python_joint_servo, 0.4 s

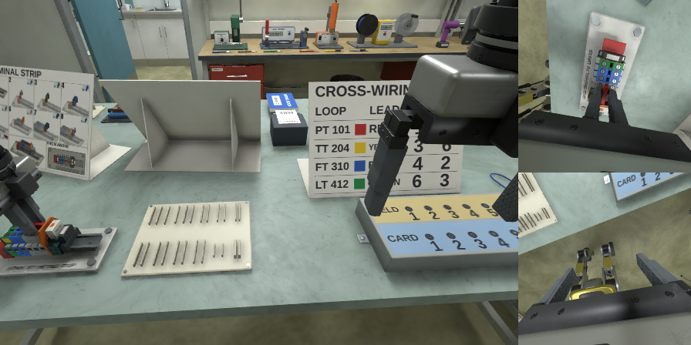R joints 100 42 -61 122 -63 115 -92, 305 -153 307, 0 0 -100, 0 -100 0, 110. L joints 95 74 -102 85 -88 82 -73, 437 465 92, 0 -1 -100, 99 11 0, 14. Torso joints 432. Base. Camera 127 5 469, 80 5 -60, 6 -100 0
right.servo_j([1.746, 0.737, -1.067, 2.124, -1.096, 2.007, -1.612])
right.gripper.move(0.110)
left.servo_j([1.650, 1.284, -1.786, 1.484, -1.530, 1.433, -1.268])
left.gripper.move(0.014)
torso.move(0.432)
base.move(0.000, 0.000, 0.000)

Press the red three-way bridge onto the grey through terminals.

right.servo_j([1.746, 0.737, -1.067, 2.125, -1.096, 2.007, -1.612])
left.servo_j([1.664, 1.287, -1.777, 1.487, -1.528, 1.455, -1.268])
left.gripper.move(0.020)
